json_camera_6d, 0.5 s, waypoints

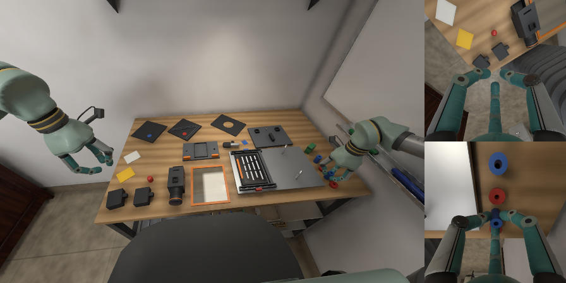R 489 133 639, 0 69 72, 91 29 -28, 16, tips 0 -15 146, 15 9 147, -14 8 147. L -321 63 450, 18 67 72, 98 -19 -6, 20, tips 0 18 147, 16 -9 147, -15 -9 147. Base. Head -6 46. Camera 1365, 0 -70 -72
{"right": {"position": [0.489, 0.133, 0.639], "rotation": [0.408, -0.657, 0.634, 0.913, 0.293, -0.283], "gripper": 0.016, "thumb": [0.000, -0.015, 0.146], "index": [0.015, 0.009, 0.147], "middle": [-0.014, 0.008, 0.147]}, "left": {"position": [-0.321, 0.063, 0.450], "rotation": [-0.102, -0.718, 0.689, 0.979, -0.194, -0.058], "gripper": 0.020, "thumb": [0.000, 0.018, 0.147], "index": [0.016, -0.009, 0.147], "middle": [-0.015, -0.009, 0.147]}, "base": [0.000, 0.000, 0.000], "head": [-0.100, 0.799]}

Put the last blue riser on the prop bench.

{"right": {"position": [0.489, 0.133, 0.639], "rotation": [0.408, -0.657, 0.634, 0.913, 0.293, -0.283], "gripper": 0.038, "thumb": [0.000, -0.027, 0.146], "index": [0.024, 0.014, 0.147], "middle": [-0.025, 0.014, 0.147]}, "left": {"position": [-0.321, 0.063, 0.450], "rotation": [-0.102, -0.718, 0.689, 0.979, -0.195, -0.058], "gripper": 0.020, "thumb": [0.000, 0.018, 0.147], "index": [0.015, -0.009, 0.147], "middle": [-0.016, -0.009, 0.147]}, "base": [0.000, 0.000, 0.000], "head": [-0.100, 0.796]}
